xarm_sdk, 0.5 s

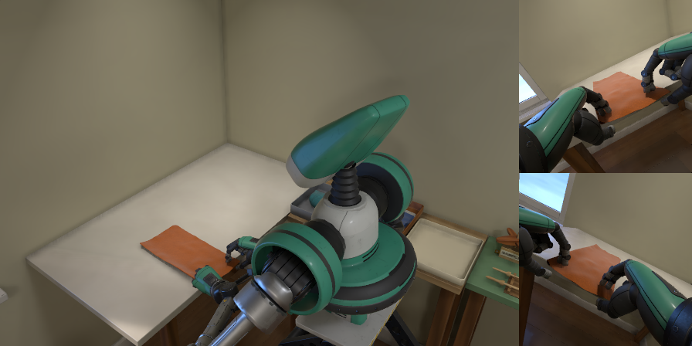R 438 -56 8, 41 32 -85, 89 7 46, 25, tips 15 27 124, 24 67 125, 6 67 125, -10 40 66, -21 39 60. L 440 66 7, 41 -32 -85, -89 7 -46, 25, tips 15 -27 124, 24 -66 125, 7 -68 125, -10 -40 65, -21 -39 59. Base. Camera -347 830 1072, 52 -68 -51, -80 -60 0
right.set_servo_cartesian([438.2, -56.1, 7.6, 151.8, -14.8, 102.2])
right.set_gripper_position(221)
right.move_thumb(14.9, 27.2, 124.2)
right.move_index(23.7, 66.9, 125.0)
right.move_middle(6.3, 67.5, 125.0)
right.move_ring(-9.9, 40.4, 66.1)
right.move_little(-21.4, 39.2, 59.9)
left.set_servo_cartesian([440.5, 65.7, 6.8, -151.7, -15.1, -102.2])
left.set_gripper_position(223)
left.move_thumb(14.7, -26.8, 124.4)
left.move_index(23.6, -66.4, 125.3)
left.move_middle(6.7, -67.7, 124.9)
left.move_ring(-9.8, -40.1, 65.2)
left.move_little(-21.3, -39.4, 59.1)
base.move(0.0, 0.0, 0.0)

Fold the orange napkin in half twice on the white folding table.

right.set_servo_cartesian([441.8, -55.3, 8.3, 149.4, -15.3, 102.0])
right.set_gripper_position(111)
right.move_thumb(15.5, 37.9, 122.2)
right.move_index(23.2, 61.4, 124.6)
right.move_middle(6.3, 60.8, 123.9)
right.move_ring(-9.9, 40.5, 64.3)
right.move_little(-21.0, 39.2, 57.6)
left.set_servo_cartesian([444.5, 64.7, 6.3, -149.3, -15.3, -102.0])
left.set_gripper_position(120)
left.move_thumb(15.4, -36.9, 122.6)
left.move_index(23.5, -61.1, 124.8)
left.move_middle(6.2, -63.0, 124.0)
left.move_ring(-9.8, -40.2, 65.4)
left.move_little(-21.1, -39.5, 59.5)
